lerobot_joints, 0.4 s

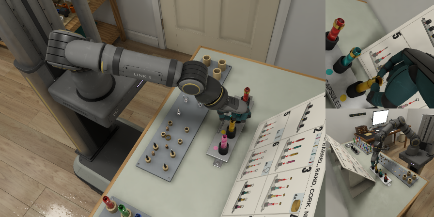R joints 50 43 67 88 -38 40 -3, 591 27 940, 0 0 -100, 92 40 0, 7, tips 14 24 91, 15 50 92, 5 36 57. Torso joints 470. Base. Camera 731 -416 1636, -39 45 -80, 84 53 -12
{"j1.pos": 49.6, "j2.pos": 42.7, "j3.pos": 67.2, "j4.pos": 87.5, "j5.pos": -37.8, "j6.pos": 39.6, "j7.pos": -3.2, "grip.pos": 8, "thumb_x.pos": 14.4, "thumb_y.pos": 24.2, "thumb_z.pos": 91.1, "index_x.pos": 15.0, "index_y.pos": 50.2, "index_z.pos": 91.9, "middle_x.pos": 5.3, "middle_y.pos": 36.5, "middle_z.pos": 56.7, "t1.pos": 469.9, "forward.pos": 0.0, "left.pos": 0.0, "turn_left.pos": 0.0}

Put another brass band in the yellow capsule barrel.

{"j1.pos": 48.9, "j2.pos": 43.4, "j3.pos": 66.0, "j4.pos": 88.2, "j5.pos": -38.5, "j6.pos": 38.1, "j7.pos": -2.9, "grip.pos": 0, "thumb_x.pos": 14.9, "thumb_y.pos": 26.4, "thumb_z.pos": 89.7, "index_x.pos": 15.5, "index_y.pos": 47.8, "index_z.pos": 90.3, "middle_x.pos": 5.2, "middle_y.pos": 36.5, "middle_z.pos": 57.1, "t1.pos": 469.9, "forward.pos": 0.1, "left.pos": 0.0, "turn_left.pos": 0.0}
